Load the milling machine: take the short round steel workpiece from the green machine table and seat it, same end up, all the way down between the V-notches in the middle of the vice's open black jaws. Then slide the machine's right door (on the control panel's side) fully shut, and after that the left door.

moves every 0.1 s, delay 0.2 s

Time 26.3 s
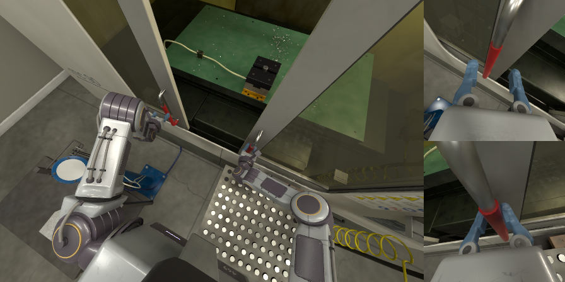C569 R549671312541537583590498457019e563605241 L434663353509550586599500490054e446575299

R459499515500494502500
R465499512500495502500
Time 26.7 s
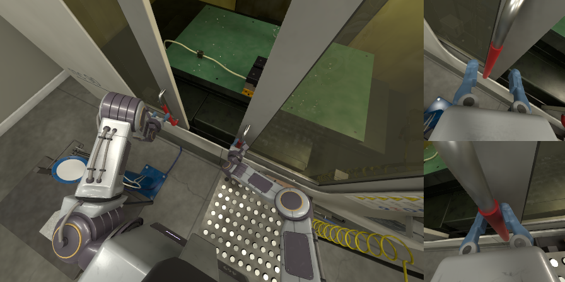C569 R536671318536537585592499461019e554608243 L434663353509550586599500490054e446574299

R478499505
hold
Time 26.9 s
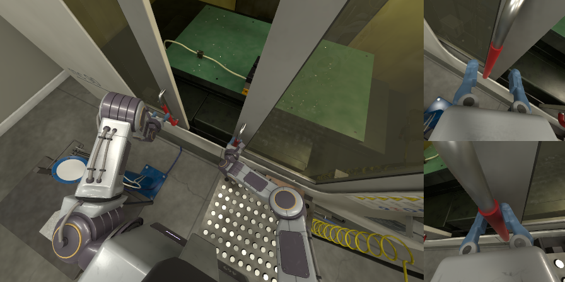C569 R533671320536537586592499462019e552608243 L434663353509550586599500490054e446574299

R487499500500497502500
hold
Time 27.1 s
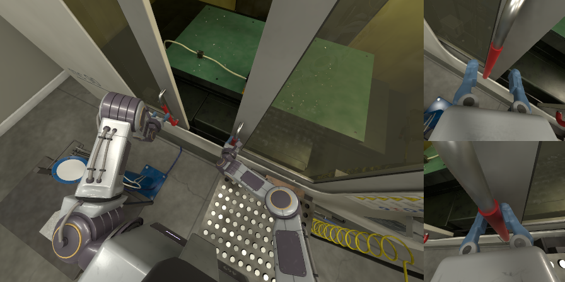C569 R532671321536537586592499462019e550609243 L434663353509550586599500490054e446574299

hold
R492499498500497502535 L497504510
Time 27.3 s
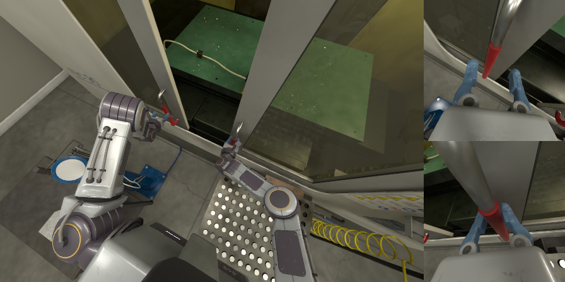C569 R531671321536537586593499462019e550609243 L434663353509550586599500489054e446574299

R495499496 L498510519
R496499496 L499516529500499500500
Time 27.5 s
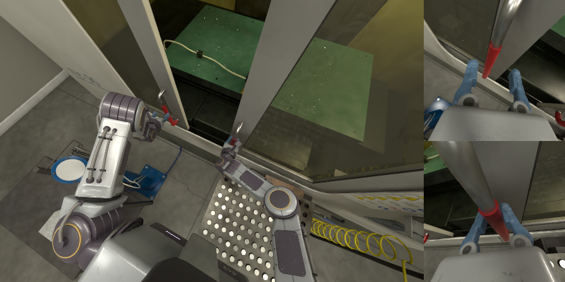C569 R531671321535537586593499462019e550609243 L434663354509550586599500489054e446575299

R497499495 L500519532
R496496489 L501518532
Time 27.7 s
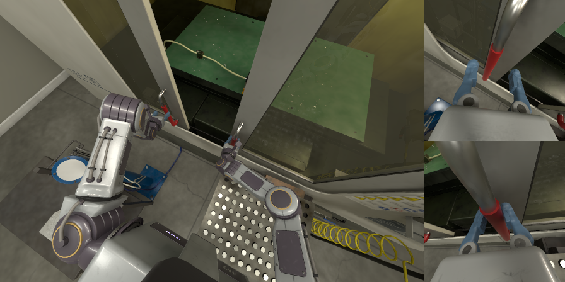C569 R530671320533538586593500464029e551608243 L434666358509550586599500490054e445578299

R494492480 L501515528500499500460
R493486467 L501510518500499500460
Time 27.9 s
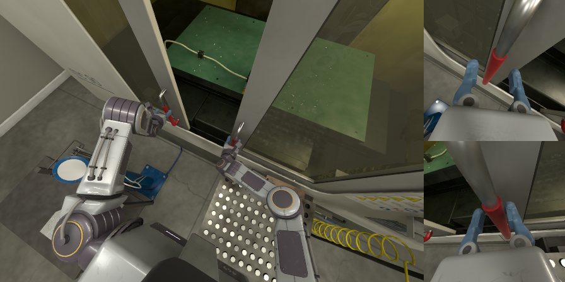C569 R530671319533538587593501464044e553607243 L435669364509550586599500490054e443582300

R495483456 L501505509500500500460
R508484452 L500502503500500500460
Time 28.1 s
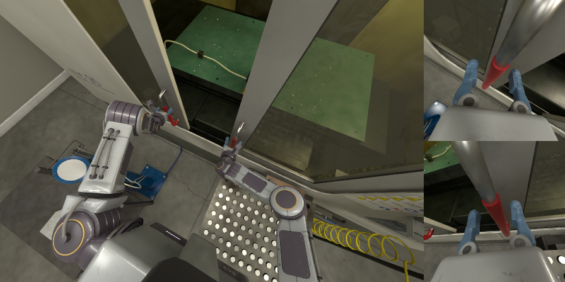C569 R529669315532538587594501465054e555606243 L435671368508550586600500490051e443585300

R521487455 L500500501500500500460
R528492463 L500500500500500500465
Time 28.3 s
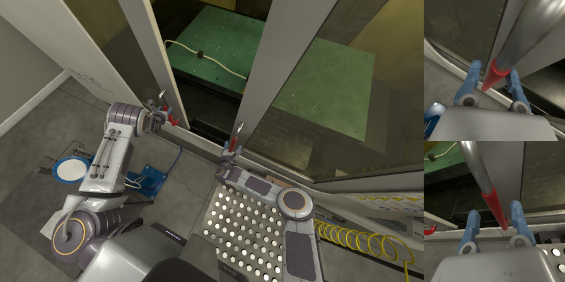C569 R529666307532538587594501465054e560604242 L435671368508550586600500490035e443586300

R526495472
R517497484
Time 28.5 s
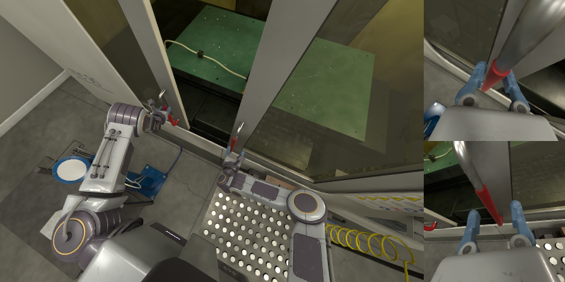C569 R533664300532538587594501465054e566601240 L435671368508550586600500490023e443586300

hold
hold
